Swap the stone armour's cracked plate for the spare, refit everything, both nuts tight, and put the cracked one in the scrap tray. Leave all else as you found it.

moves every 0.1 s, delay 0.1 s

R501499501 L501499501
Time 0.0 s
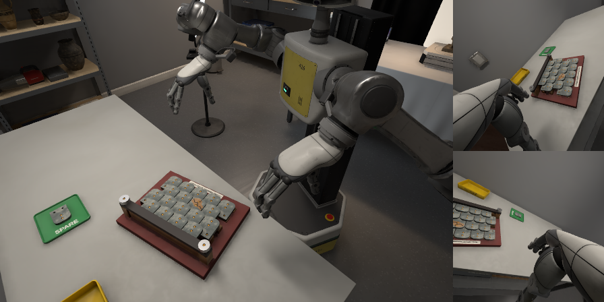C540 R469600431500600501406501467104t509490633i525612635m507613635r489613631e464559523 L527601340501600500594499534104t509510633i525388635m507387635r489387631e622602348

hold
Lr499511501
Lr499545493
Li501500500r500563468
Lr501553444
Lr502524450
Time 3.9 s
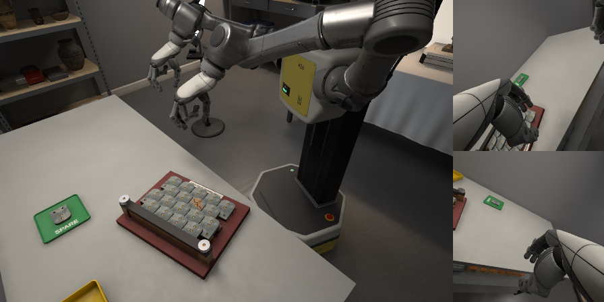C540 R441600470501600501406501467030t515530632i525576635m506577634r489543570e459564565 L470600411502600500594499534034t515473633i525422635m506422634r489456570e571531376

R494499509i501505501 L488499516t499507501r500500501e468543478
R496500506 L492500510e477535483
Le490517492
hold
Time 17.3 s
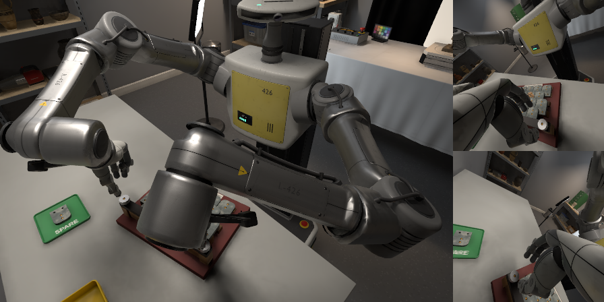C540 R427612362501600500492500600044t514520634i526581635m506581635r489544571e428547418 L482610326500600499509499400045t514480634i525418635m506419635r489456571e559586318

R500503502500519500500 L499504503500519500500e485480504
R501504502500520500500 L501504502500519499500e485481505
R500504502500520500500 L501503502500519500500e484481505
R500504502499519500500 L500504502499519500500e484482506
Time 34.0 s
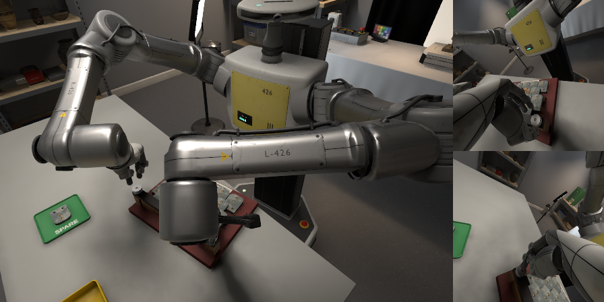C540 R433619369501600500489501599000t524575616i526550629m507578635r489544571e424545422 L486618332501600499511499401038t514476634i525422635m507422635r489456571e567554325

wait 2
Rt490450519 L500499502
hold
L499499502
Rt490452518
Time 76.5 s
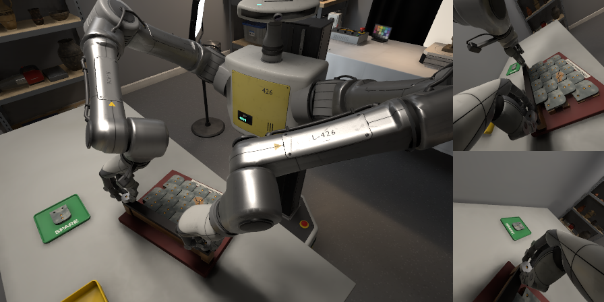C540 R429625362501600502404500527017t516534634i526568635m506567635r489547560e426536428 L483625328502600500596498474017t516465634i526431636m506433635r489453560e584537335

R501498501500475500500t499510497 L500499501498474500500t500488496e485464525
R501498501500477500500t498510497i499492497 L500498501499477500500t500489497m500503499e480466525
R501498501499479499500t498509497m501495498 L501498502500480500500t499492498i499506498m500501499e489482514
R501498501499481499500t498510497 L501499503500481500500t499492498e507507494
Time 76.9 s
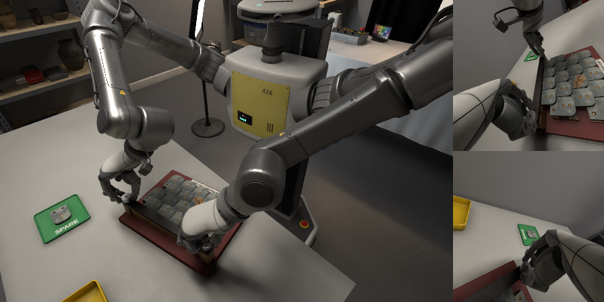C540 R429625362500600502400500492017t516534634i526568635m506567635r489547560e422534434 L483625328502600500600498509017t516465634i526431636m506433635r489453560e579524344

R502498501500481500500t498508498i498493498m500496499 L501499502500481500500t499490497m500502499e517525481
R502498500500478500500t498506499i499494499m500498500 L501499501499477501500t500489497i499507498m500503499e516531478
R502498501500474499500t498507498m500497499 L500499502499473501500t500487497m500504499e509529480
R501498502499471499500t498509498i499492498m500495498 L499498502499471501500t500488497e501525483
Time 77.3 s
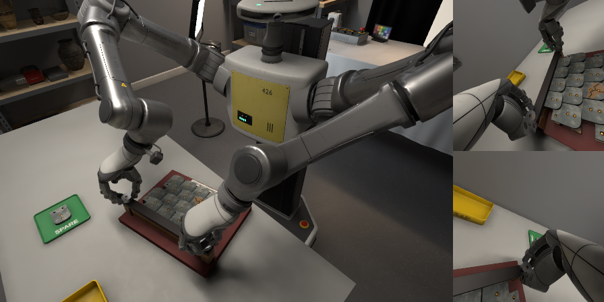C540 R429625362500600503407501463018t516534634i526569635m507567636r489547560e417534441 L484625328503600500592498538017t516465634i526431635m506433635r489453560e586535337

R501499502499471499500t498510497 L499498502499471501500t500488497i498508498e491515488
R501499502499471499500t498509497i498491497 L500498502499470500500t500487496m500503499
R501499502500471499500t498509497 L500498502500470500500t500487496
R501499502500471499500t498509497 L499498502500471500500t500487496
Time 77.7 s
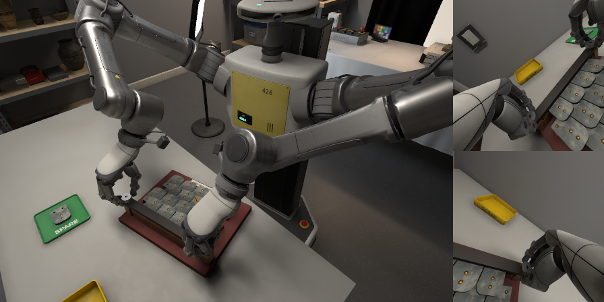C540 R430625362499600502431501428017t516534634i526568635m507567635r489547560e409536451 L484625329502600500569499573017t516466634i525431636m506433635r489453560e581537335

R501498502500471499500t498509498 L499498502499471500500t500487496e467489505
R502498502499471499500t498509498 L499498501499470499500t500487496e464487508
R502499502499471499500t498509498 L499498501499470499500t500487496e463488509
R501499502500470498500t497509497 L499498501499470499500t500487496e464490509
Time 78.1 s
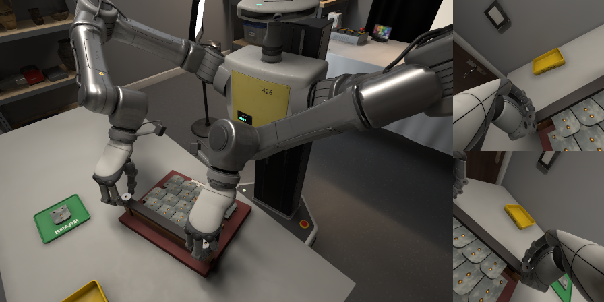C540 R430625362498600502466501406018t516534634i525568635m507567635r489547560e401543460 L483625329501600501533499594017t516466634i525432635m506433635r489453560e569532337

R501499502500472498500t497510497 L499498501499473499500t500487496m500502499e466492509
R501499501499483499500t497510497 L499498501500482499500t500487496e477495506
Rt497510497 Lt500487496i499506498
R502499501500499499500t497510497 Lt500487496
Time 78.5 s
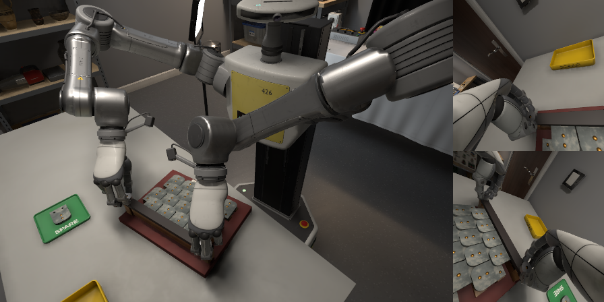C540 R430625363498600501496501400017t516534634i525568635m507567635r489547560e396549464 L483625329501600501502499600017t516466634i525432636m506433635r489453560e560530340

Rt497509497i499493498m500496498 Lt499487496
Rt497510497i499492498 Lt499487496
Rt498508498i499494499m500497499 Lt499490497i500505498
Rt499503500i500498500m500499500 L500498501t500497500i500502500m500501500
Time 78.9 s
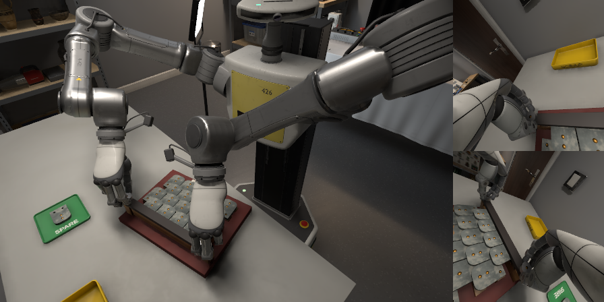C540 R430625363499600501497501400018t516533634i525568636m507567635r489547560e396549464 L483625329501600501502499600018t516466634i526431635m506433635r489453560e560530340

Rt500499500i500500499m500501500 Lt500501500i500499500m500499500
Ri500501500
Rt500499500m500501500 Li500499500m500499500
Rt500499500i500501500m500501500 Lt500501500i500499500m500499500
R501499501t500497500i500503500m500503500 Lt500503500i500497500m500497500
Rt499495500i500506500m500507500r500499503 Lt499507500i500495500m500493500r500501503
Ri500505500m500507500r500499506 Lt499505500i500496500r500501506
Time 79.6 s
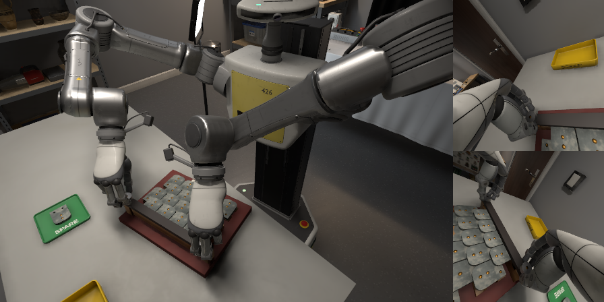C540 R430625363499600501497501400025t515530634i526572635m507570635r489547560e396549464 L483624329501600501502499600024t515470634i526428636m506430635r489453560e560530340

Ri500502500m500504500r500499506 Lm500497500r500501506
Rr500499506 Lr500501506
Rm500499500r500498505 Lr500502505
hold
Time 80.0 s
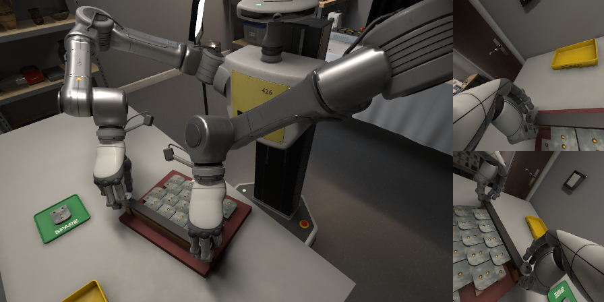C540 R430625363499600501497501400032t515527634i526575636m507576635r490545568e396549464 L483625329502600501502499600032t515474634i526425636m506425635r489455568e560530340

Rr500499502 Lr500501502
hold
hold
R501499501500516500500 L501499501500517500500
R502499501500533500500 L501500500500533500500
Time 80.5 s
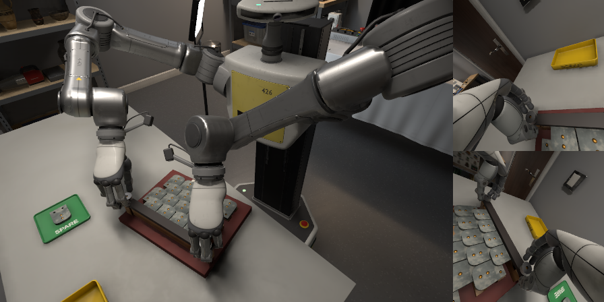C540 R430625363499600502495502400032t515527634i526575636m507575635r490543571e397547463 L482625329502600501504499600033t514474634i526425636m506425635r489457571e562531339

R504497499500541501500 L504500499500541501500e544516486
R504497498500543502500 L504500499501542501500e545517489
R501498499500543502500 L502499501501542501500e542517491
R500499500501542502500 L501499501501542501500e537515494
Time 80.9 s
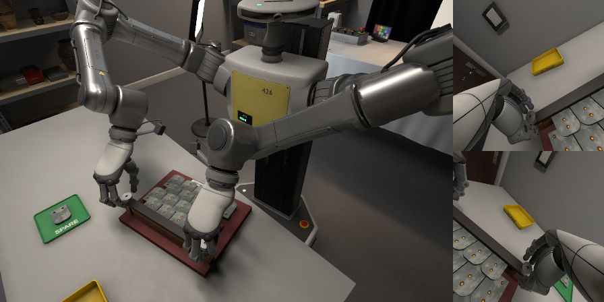C540 R430625362501600501441501419032t515527634i526575636m507575635r490543571e408536452 L483625329503600500558498581033t514474634i526425636m506425635r489457571e579537335

R500499500501542501500 L501499500501542501500e529510498
R501500501501542501500 L501499500501542501500e522509498
R501500501500539501500 L500498500501540501500e513506499
R500499500500536502500 L500498500501537501500e503501500
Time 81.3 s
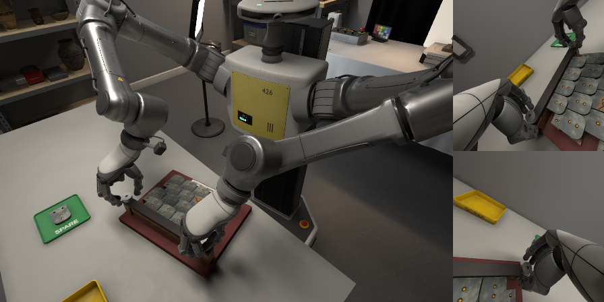C540 R430625362501600502406502466032t515527634i526575636m507575635r490543571e419534439 L484625329503600500594497535033t514474634i526425636m506425635r489457571e589540334

R499499501501536501500 L499499500501535501500e500510494
R500499501501535501500 L499498500501534501500e500524486
R500500500501536501500 L500499501501535500500e497532482
R500500500501538501500 L500498502500538500500e490532482
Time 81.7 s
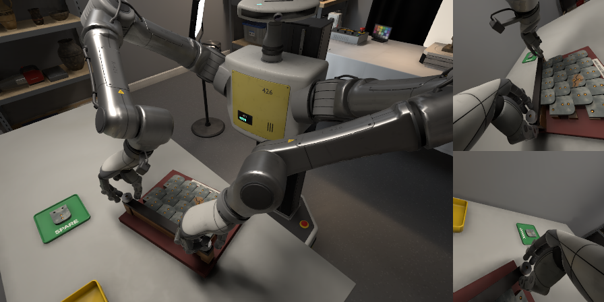C540 R429625362501600501401501515032t515527634i526575636m507575635r490543571e426536428 L483625328502600499599498486033t514474634i526425636m506425635r489457571e590547330

R500500501500541500500 L500498502501541500500e481531482
R500500501500541500500 L500499502501542499500e474528484
R499500501500541500500 L499499503501543499500e467525486
R499499501500541500500 L499500503501543499500e462522488
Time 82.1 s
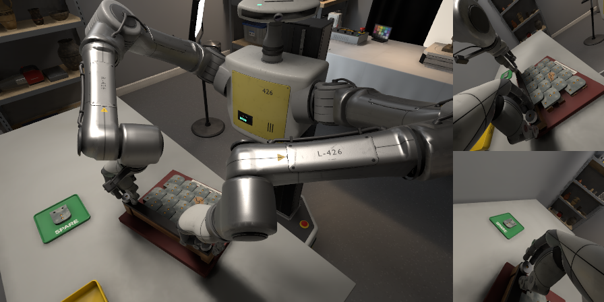C540 R429625362501600501426500567032t515527634i526575636m507575635r490543571e429543420 L483625327501600499575499434033t514474634i526425636m506425635r489457571e582558324

R499499502500542500500 L499500502501542499500e459519491
R500500502500542500500 L499500501500542499500e457516494
R499500502500541500500 L500500501500542499500e456514496
R499500502500541500500 L500499501500542498500e455512499
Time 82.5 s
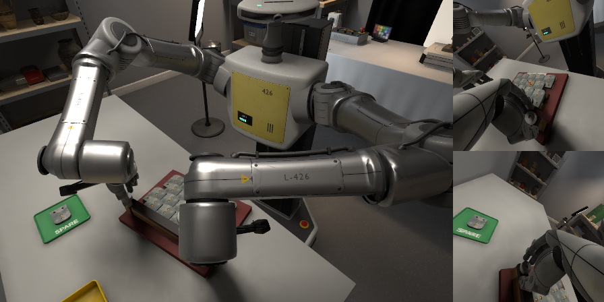C540 R429625362501600500477500597032t515527634i526575636m507575635r490543571e427551417 L483625328499600499524500403033t514474634i526425636m506425635r489457571e567564322

R499500502500541500500 L499500501499542498500e456511502
R499500502500541500500 L499500501499542498500e457505505
R499500502499542499500 L500499501499542498500e460502507
R499500502499542500500 L500499501499542499500e465503507
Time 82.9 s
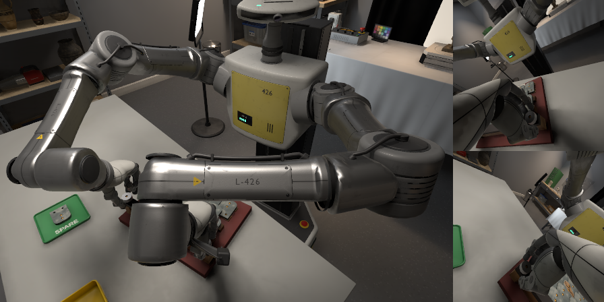C540 R428625362500600500535500593032t515527634i526575636m507575635r490543571e421556419 L482625328499600501465500406033t514474634i526425636m506425635r489457571e552566323

R499500503499541500500 L500500501499542499500e468497509
R499499502499541499500 L500499501499542499500e469481514
R499499502499537499500 L500498501498537499500e474474517
R499500503499522499500 L500498501498522499500e483483512
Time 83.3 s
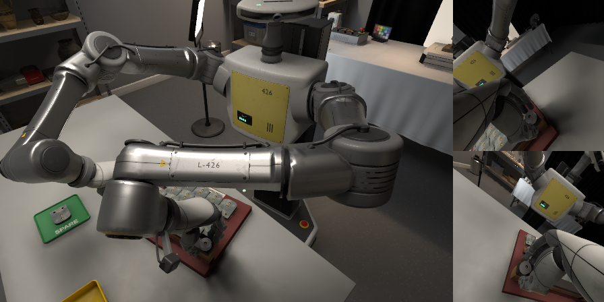C540 R428625363499600500582501558032t515527634i526575636m507575635r490543571e412556427 L482625328499600502419500441033t514474634i526425636m506425635r489457571e542560327

hold
hold
R502500500500500500500 L502500499499500499500
L501499501
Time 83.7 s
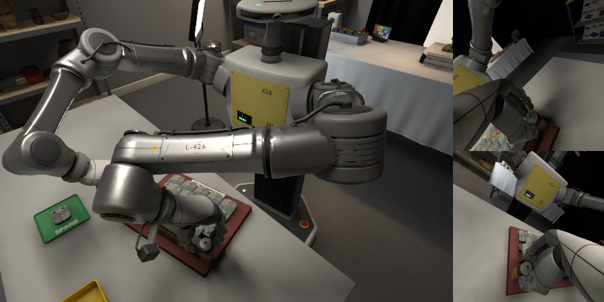C540 R428625363500600499588500547032t515527634i526575636m507575635r490543571e411556429 L482625328500600501412500452033t514474634i526425636m506425635r489457571e541558329

hold
hold
Rt500501500i500499500m500499500 Lt500498500i500501500
Rt501505500i500495500m500496500 Lt501495500i500505500m500504500
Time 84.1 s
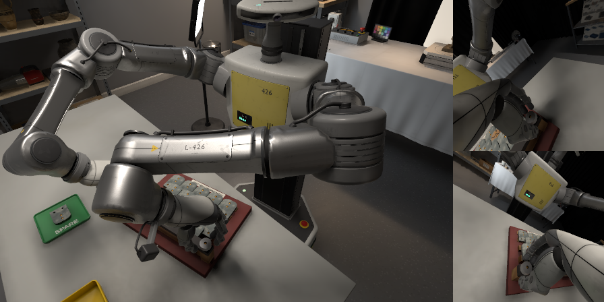C540 R428625363500600500588500547032t515527634i526575636m507575635r490543571e411556429 L482625328501600500412501452032t515474634i526425636m506425635r489457571e540558329

Ri500495500m500495500 Lt501494500m500507500
Rt501505500i500494500m500495500 Lt501494500i500506500m500505500
Rt501504500i500494500m500495500 Lt501495500i500506500m500505500
Rt501504500m500495500 Lt500499500i500501500m500501500
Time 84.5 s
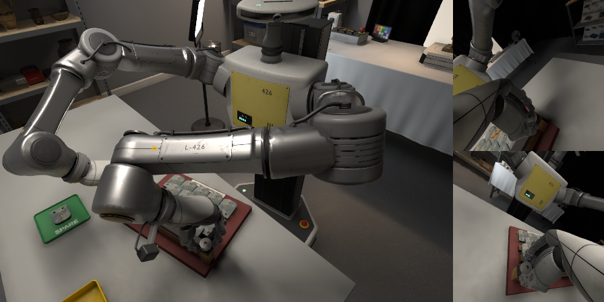C540 R428625363500600500588500547021t515532634i526569636m507569636r490543571e411556429 L482625328501600500412501452020t516468635i526432636m506431635r489457571e540558329

Rt500503499i500498499m500499499 Lt500494498i499502499m500503499r500500499
Rt501508497i499496498m500497498r500500498 Lt501489496i499504498m500504498r500500497
Rt501513496i499494498m500495497r500500497 Lt501487496i499505498m500505498
Rt501512497r500500497 Lt501487496i499506498m500506497r500500497
Rt501511497i499493498m500494498r500500497 Lt501488497m500506498r500500497
